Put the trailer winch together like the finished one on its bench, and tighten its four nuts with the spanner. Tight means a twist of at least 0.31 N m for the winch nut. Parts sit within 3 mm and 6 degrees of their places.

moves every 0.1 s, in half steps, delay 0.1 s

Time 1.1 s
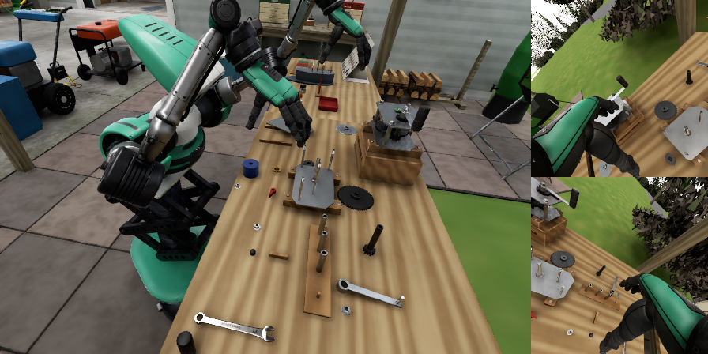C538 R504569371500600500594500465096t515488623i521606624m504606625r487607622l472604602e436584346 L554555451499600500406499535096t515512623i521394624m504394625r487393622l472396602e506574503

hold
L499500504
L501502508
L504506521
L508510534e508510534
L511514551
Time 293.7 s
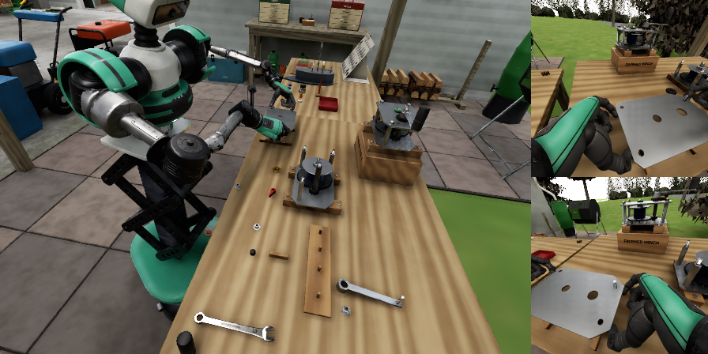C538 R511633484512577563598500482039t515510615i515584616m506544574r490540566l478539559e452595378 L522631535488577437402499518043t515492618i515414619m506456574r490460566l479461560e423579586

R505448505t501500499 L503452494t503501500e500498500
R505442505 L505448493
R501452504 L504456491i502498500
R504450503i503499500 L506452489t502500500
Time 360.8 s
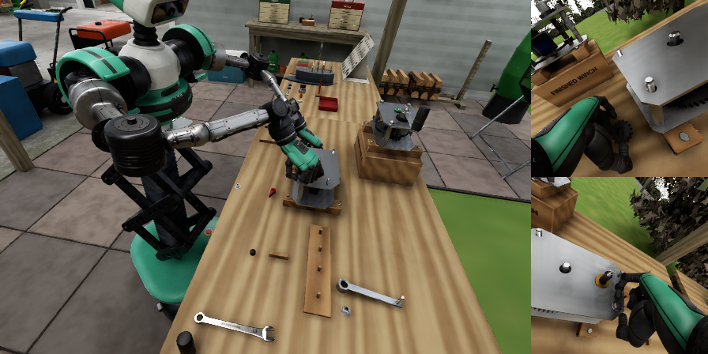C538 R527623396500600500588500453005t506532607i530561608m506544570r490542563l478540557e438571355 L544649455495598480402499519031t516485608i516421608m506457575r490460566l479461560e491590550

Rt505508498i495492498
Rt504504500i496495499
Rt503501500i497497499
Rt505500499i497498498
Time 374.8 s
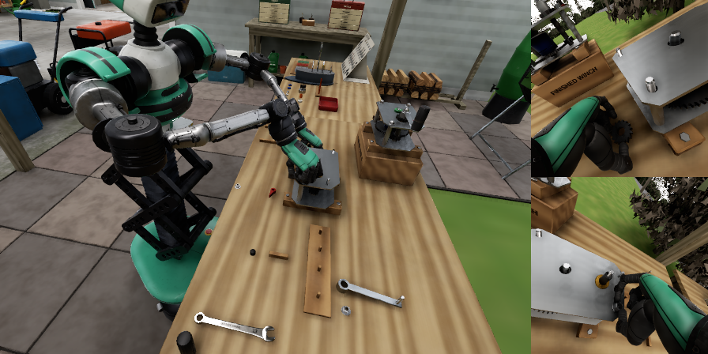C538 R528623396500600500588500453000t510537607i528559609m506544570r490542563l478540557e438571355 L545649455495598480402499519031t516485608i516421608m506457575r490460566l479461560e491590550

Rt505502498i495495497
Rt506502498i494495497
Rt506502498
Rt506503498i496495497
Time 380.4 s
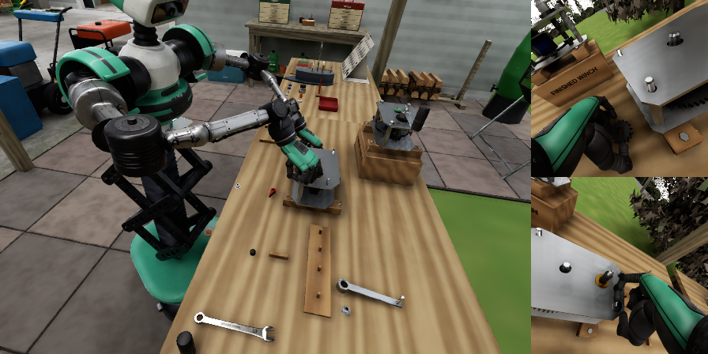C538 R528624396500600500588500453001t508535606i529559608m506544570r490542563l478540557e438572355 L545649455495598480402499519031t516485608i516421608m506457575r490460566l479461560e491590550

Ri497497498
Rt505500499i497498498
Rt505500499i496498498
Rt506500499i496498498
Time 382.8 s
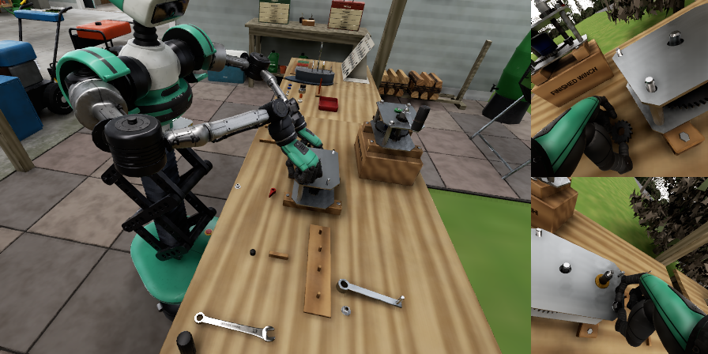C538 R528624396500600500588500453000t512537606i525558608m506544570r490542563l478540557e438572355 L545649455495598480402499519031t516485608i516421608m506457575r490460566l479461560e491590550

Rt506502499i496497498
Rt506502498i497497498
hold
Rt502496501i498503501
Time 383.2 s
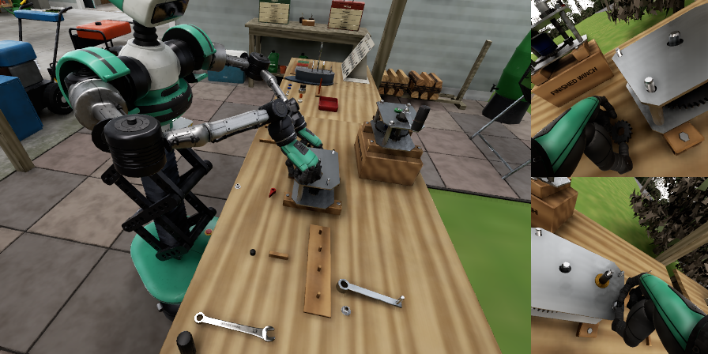C538 R527624396500600500588500453001t518535606i519559608m506544570r490542563l478540557e438572355 L544649455495598480402499519031t516485608i516421608m506457575r490460566l479461560e491590550

Rt501495501i498506501
Rt500494501i498507501
Rt497497500i502505500
Rt492499500i507501500
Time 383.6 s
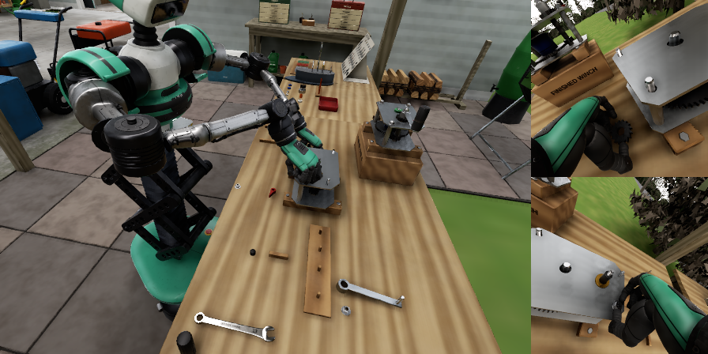C538 R527624396500600500588500453010t519530607i517565609m506544570r490542563l478540557e438572355 L544649455495598480402499519031t516485608i516421608m506457575r490460566l479461560e491590550

R500500500t488501500i511497500
Rt489502500i510496500
Rt494504500i505495499
Rt500506500i499493499
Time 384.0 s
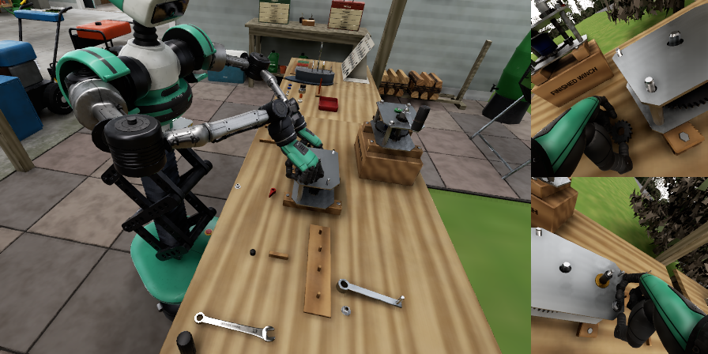C538 R527624396500600500588500453008t506531606i529563609m506544570r490542563l478540557e438572355 L544649455495598480402499519031t516485608i516421608m506457575r490460566l479461560e491590550

Rt505508499i496492498
Rt506506499i495493498
hold
Rt504502499i496495497
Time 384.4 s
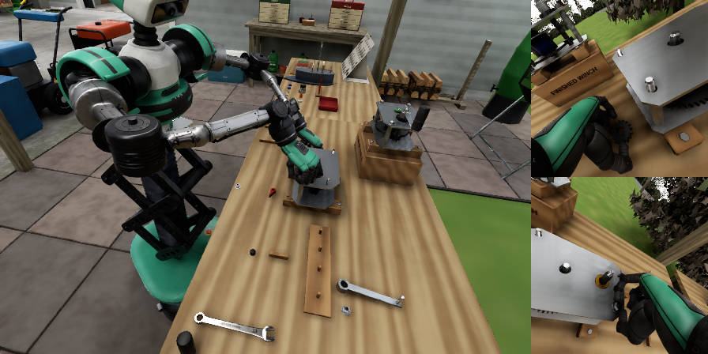C538 R528624396500600500588500453000t509537606i528559609m506544570r490542563l478540557e438572355 L545649455495598480402499519031t516485608i516421608m506457575r490460566l479461560e491590550

Rt505502499i496495497
Rt505501498i495496497
Rt506502498i495496497
Rt506502498i495495497
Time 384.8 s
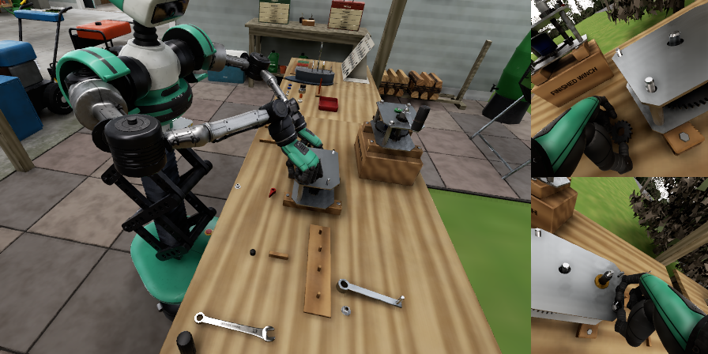C538 R528624396500600500588500453001t512536607i525560609m506544570r490542563l478540557e438572355 L545649455495598480402499519031t516485608i516421608m506457575r490460566l479461560e491590550

Rt506503498i496495497
Rt506503498
Rt503497500i498501499
Rt502496501i499503500
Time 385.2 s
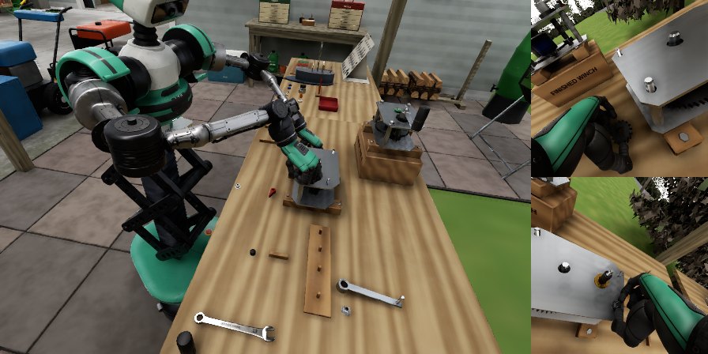C538 R528624395500600500588500452003t518534606i518561609m506544570r490542563l478540557e438572355 L544649455495598480402499519031t516485608i516421608m506457575r490460566l479461560e491590550

Rt501495501i499505500
Rt499497500i500504500
Rt494499500i505502500
Rt490501500i510499500
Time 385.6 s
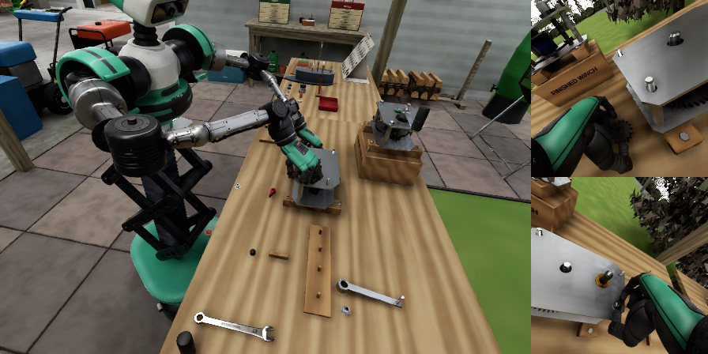C538 R527624396500600500588500453010t519530607i517565609m506544570r490542563l478540557e438572355 L544649456495598480402499519031t516485608i516421608m506457575r490460566l479461560e491590550

Rt488502500i512496500
Rt492503500i507495499
Rt498505500i501494499
Rt503507499i496493498
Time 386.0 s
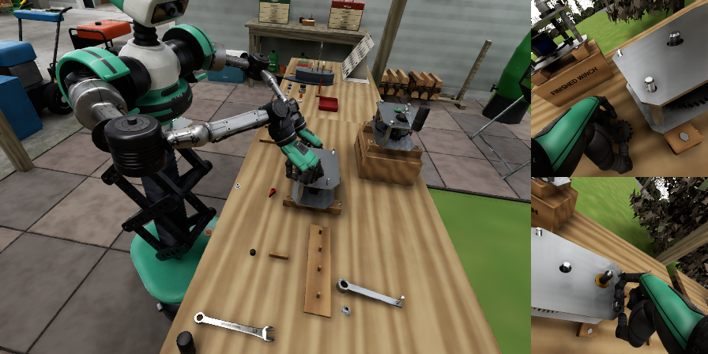C538 R528624396500600500588500453006t506532607i530562608m506544570r490542563l478540557e438572355 L544649455495598480402499519031t516485608i516421608m506457575r490460566l479461560e491590550

Rt505508498i495492498
Rt505505499i496494498
Rt504502499
Rt505502499i496495497
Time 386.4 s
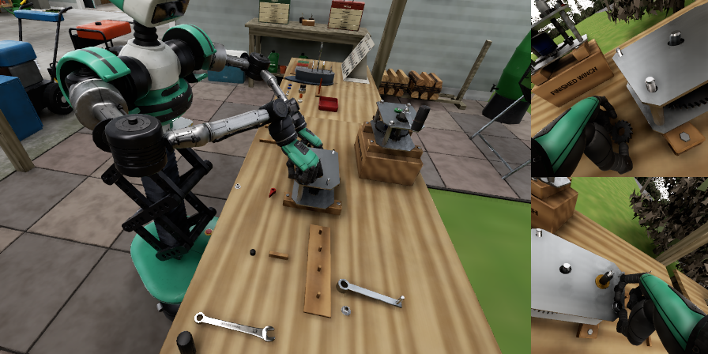C538 R528624396500600500588500453000t509537606i528559609m506544570r490542563l478540557e438572355 L545649456495598480402499519031t516485608i516421608m506457575r490460566l479461560e491590550

Rt505501499i495495497
Rt506502498i494496496
Rt506502498
Rt506502498i496497498
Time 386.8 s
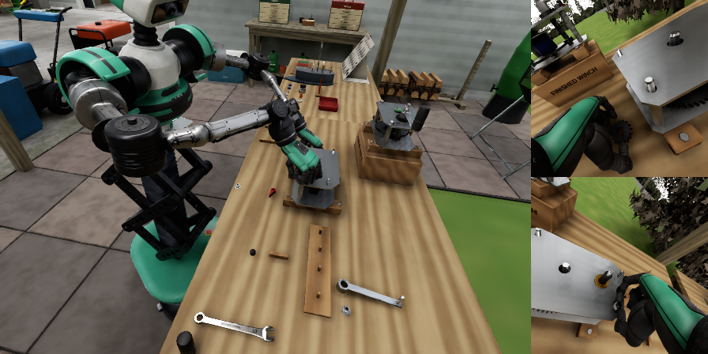C538 R528624395500600500588500452001t513536606i522559608m506544570r490542563l478540557e438572354 L545649455495598480402499519031t516485608i516421608m506457575r490460566l479461560e491590550

Rt506502499i497497499
Rt506503498
Rt503496500i498504501
Rt502495500i499507501
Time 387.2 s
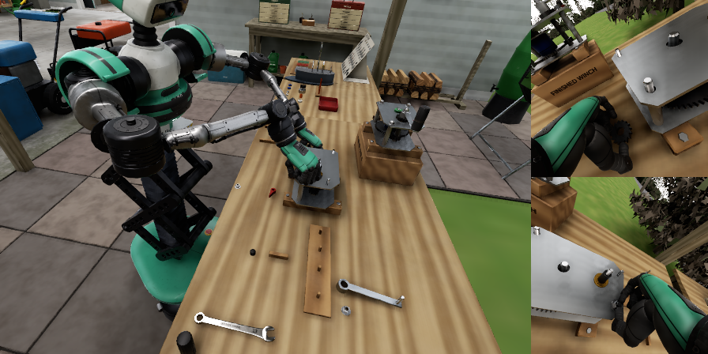C538 R527624395500600500588500452001t517535606i518559607m506544570r490542563l478540557e438572354 L544649455495598480402499519031t516485608i516421608m506457575r490460566l479461560e491590550

Rt501495501i499507501
Rt497497501i503504501
Rt491499501i508500500
Rt487501500i511497500
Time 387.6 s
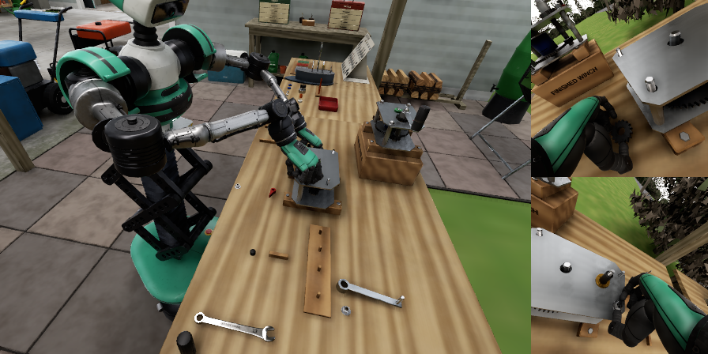C538 R528624396500600500588500453010t519530606i518566609m506544570r490542563l478540557e438572355 L545649456495598480402499519031t516485608i516421608m506457575r490460566l479461560e491590550

Rt489502500i509496500
Rt496504499i504495499
Rt502507499i498493498
Rt505509499i495492498
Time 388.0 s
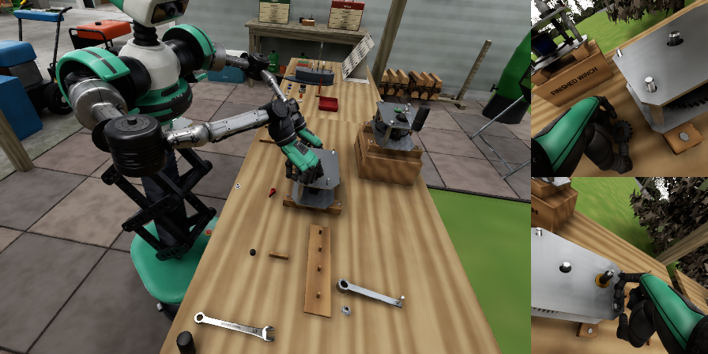C538 R528624396500600500588500453006t505532607i530562608m506544570r490542563l478540557e438572355 L544649455495598480402499519031t516485608i516421608m506457575r490460566l479461560e491590550

Rt506506499
hold
Rt504501499i497497498
Rt504501499i496498498
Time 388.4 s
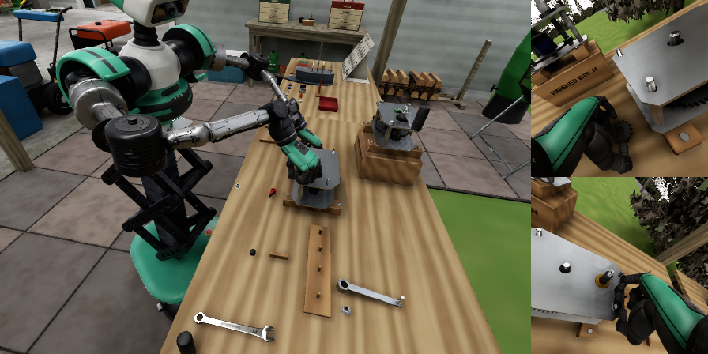C538 R528624396500600500588500453000t510538606i527557608m506544570r490542563l478540557e438572355 L545649455495598480402499519031t516485608i516421608m506457575r490460566l479461560e491590550

Rt505501499i496498498
Rt506501499i496497498
Rt506501498i496497498
Rt505502498i496497498
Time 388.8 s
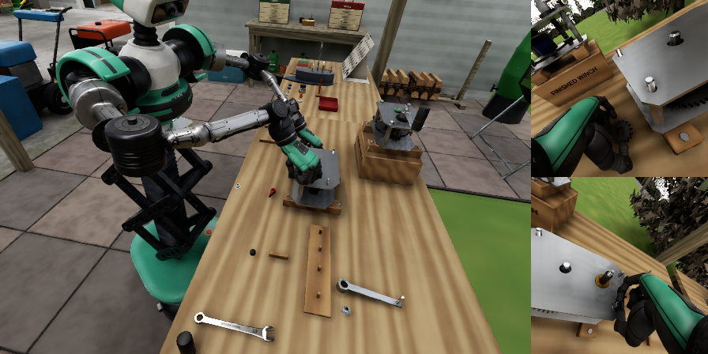C538 R528624396500600500588500453001t515536606i522559608m506544570r490542563l478540557e438572355 L545649455495598480402499519031t516485608i516421608m506457575r490460566l479461560e491590550

Rt505503498
Rt502497501i498503500
Rt501495501i499506501
Rt501495501i499507501
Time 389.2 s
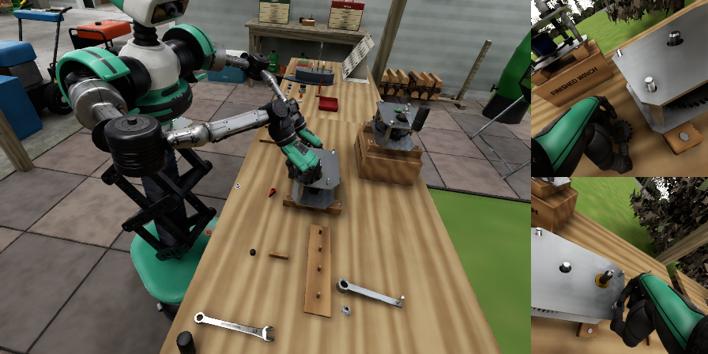C538 R528624396500600500588500453002t519534606i518560608m506544571r490542563l478540557e438572355 L544649455495598480402499519031t516485608i516421608m506457575r490460566l479461560e491590550

Rt498496500i501505500
R500500500t493499500i506501500
Rt489501500i511498500
Rt488502500i511496500
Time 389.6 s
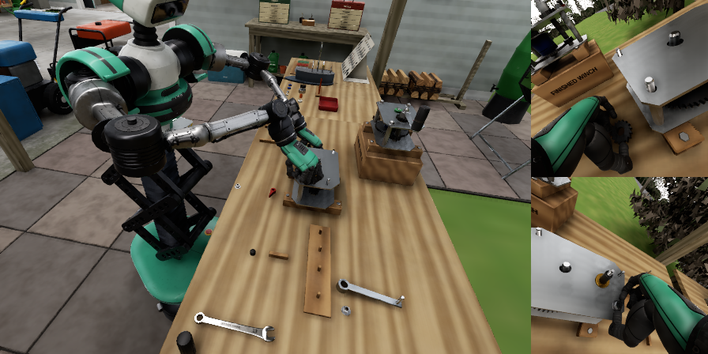C538 R527624396500600500588500453010t514529606i522566608m506544570r490542563l478540557e438572355 L544649455495598480402499519031t516485608i516421608m506457575r490460566l479461560e491590550

Rt493503500i506495499
Rt499506500i500494499
Rt504508499i496492498
Rt505508498i495492498
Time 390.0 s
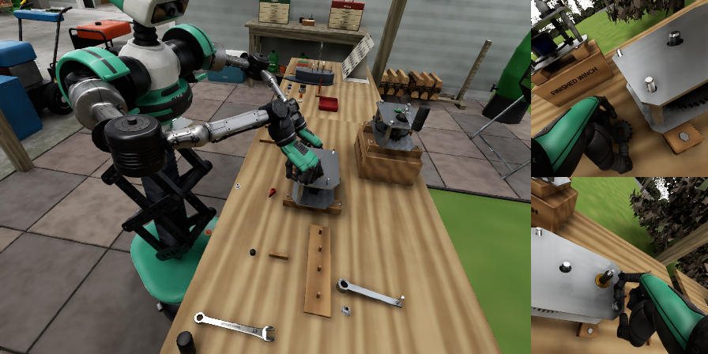C538 R528624396500600500588500453002t506534606i529560608m506544571r490542563l478540557e438572355 L544649455495598480402499519031t516485608i516421608m506457575r490460566l479461560e491590550

Rt505504499i496495498
Rt504501500
Rt505500499i497497498
Rt505500499i496498498
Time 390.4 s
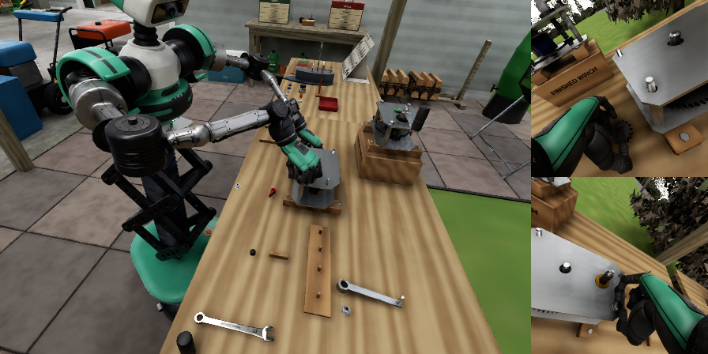C538 R528624396500600500588500453000t510538606i526557608m506544571r490542563l478540557e438572355 L545649455495598480402499519031t516485608i516421608m506457575r490460566l479461560e491590550

Rt506501499i495498498
Rt506501499i495497498
Rt506502498i496497498
Rt505502498
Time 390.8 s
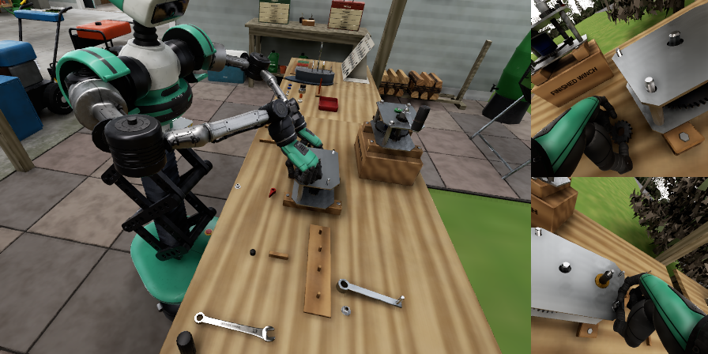C538 R528624396500600500588500453001t515536606i521559608m506544570r490542563l478540557e438572355 L545649455495598480402499519031t516485608i516421608m506457575r490460566l479461560e491590550

Rt504503499
Rt502496501i499504501
Rt501494501i498507501
Rt500495501i499507501
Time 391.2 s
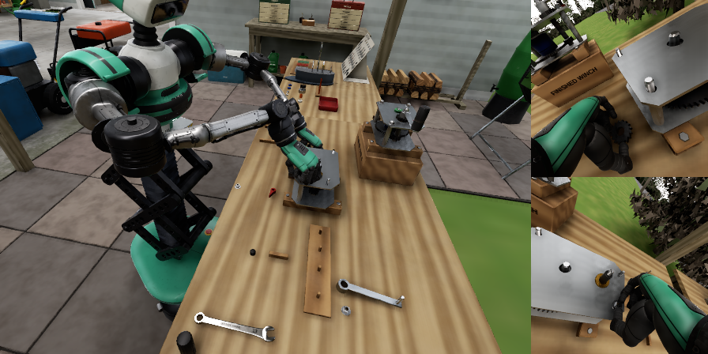C538 R527624396500600500588500453003t519534606i519560608m506544571r490542563l478540557e438572355 L544649455495598480402499519031t516485608i516421608m506457575r490460566l479461560e491590550

Rt495497500i504504500
Rt490500500i509499500
Rt487502500i511496500
Rt491503500i508495500
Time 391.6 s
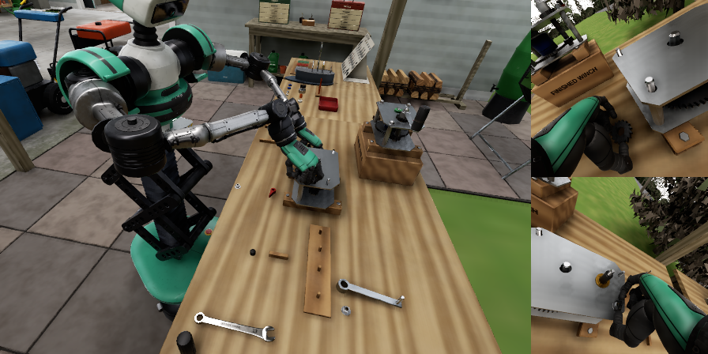C538 R527624396500600500588500453011t514529606i522566608m506544571r490542563l478540557e438572355 L544649455495598480402499519031t516485608i516421608m506457575r490460566l479461560e491590550

Rt497505500i503494499
Rt503507499i498493498
Rt505508499i495492498
Rt505505499
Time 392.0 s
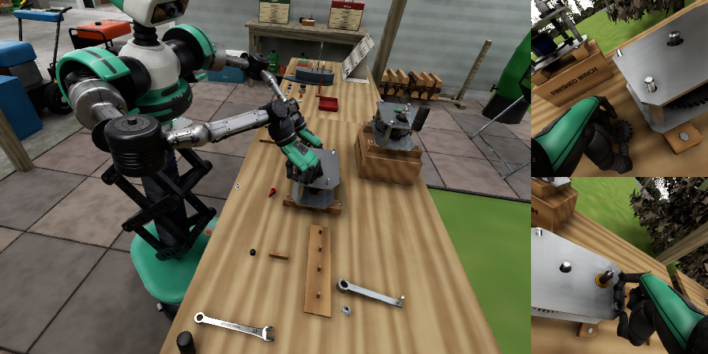C538 R528624396500600500588500453002t507535606i529559608m506544570r490542563l478540557e438572355 L544649455495598480402499519031t516485608i516421608m506457575r490460566l479461560e491590550

Ri497497499
Rt504501499i497497498
Rt505501499i496498498
Rt506500499i495498498
